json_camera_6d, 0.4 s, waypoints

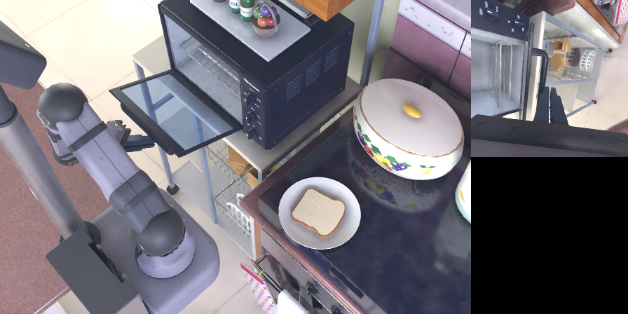R -232 -42 1655, 59 -10 80, -44 79 43, 4. Camera 1426, -5 -54 -84
{"arm": {"position": [-0.232, -0.042, 1.655], "rotation": [0.676, 0.601, -0.426, -0.436, 0.792, 0.427], "gripper": 0.004}}

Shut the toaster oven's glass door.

{"arm": {"position": [-0.202, -0.111, 1.602], "rotation": [0.668, 0.609, -0.428, -0.492, 0.793, 0.360], "gripper": 0.007}}
